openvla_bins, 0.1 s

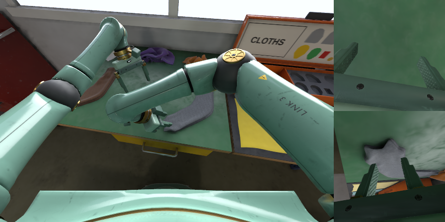R -2 35 500, 59 20 78, -39 -78 49, 42. L -137 -125 561, 26 77 59, -77 53 -35, 109. Base. Head 0 57. Camera 1281, 0 -54 -84

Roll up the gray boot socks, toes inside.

128 129 129 128 128 128 98 128 128 128 128 128 128 252 128 128 128 128 128
